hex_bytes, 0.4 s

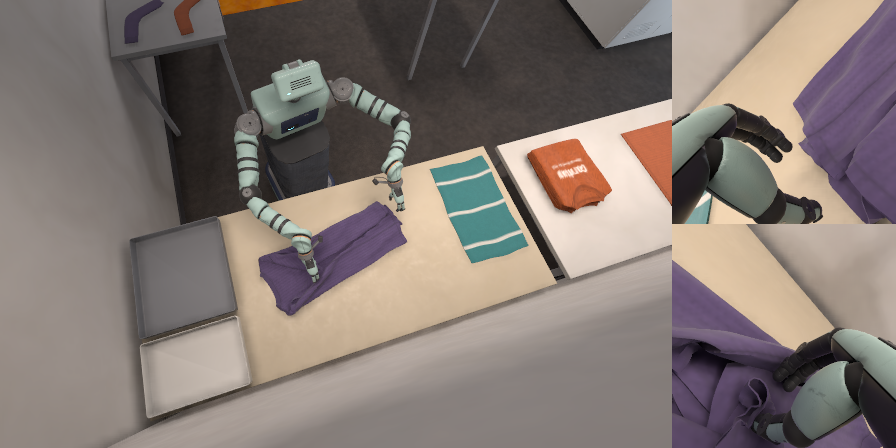R -58 1393 276, 4 99 -11, 29 -11 -95, 32, tips 12 17 104, 18 62 105, 4 62 105. L 304 1342 587, 0 100 0, -52 0 86, 48, tips 12 -9 105, 18 -69 105, 3 -69 106. Base. Camera 1430, 2 94 34, 100 -3 0

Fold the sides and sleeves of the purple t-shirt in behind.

80483D7CD8837F37FC66B7FF7A880080085080180085080180080080080080080066B800800800800800800800800800800800800
